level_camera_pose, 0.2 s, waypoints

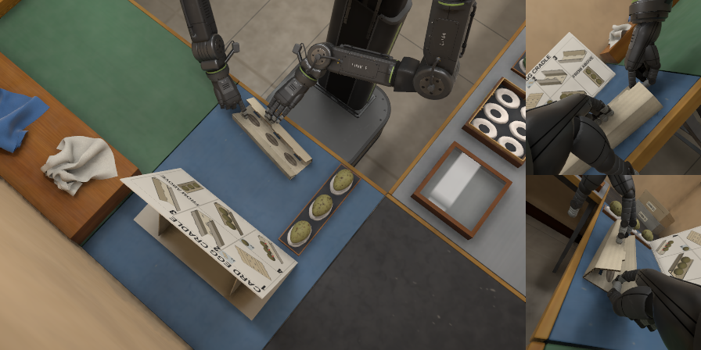R -77 1412 683, 2 100 -2, 49 -3 -87, 0, tips 28 66 79, 24 92 102, 5 34 54, -8 32 49, -18 31 46. L 57 1372 655, -15 98 -13, 74 20 65, 80, tips 12 7 104, 18 -86 105, 3 -85 105, -11 -86 102, -23 -85 87. Base. Camera 1419, 1 95 31, 100 -1 0
R481853421502600498549497413000t500500500i500500500m500500500r500500500l500500500 L514843414485598487574520565080t500500500i500500500m500500500r500500500l500500500 B500500500

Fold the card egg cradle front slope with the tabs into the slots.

R480854421500600500549500413000i499488503m500499500 L513844413485598487574520564080r500501500l500501500
